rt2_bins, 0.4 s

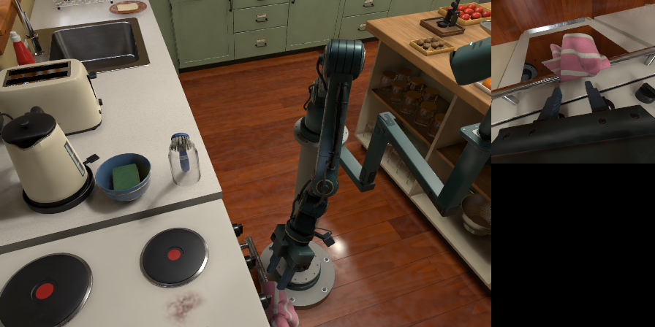R 312 399 835, 42 20 -88, -9 98 17, 45. Camera 524 800 1646, -23 -69 -69, -95 32 0

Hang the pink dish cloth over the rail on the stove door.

0 92 120 175 148 151 137 151
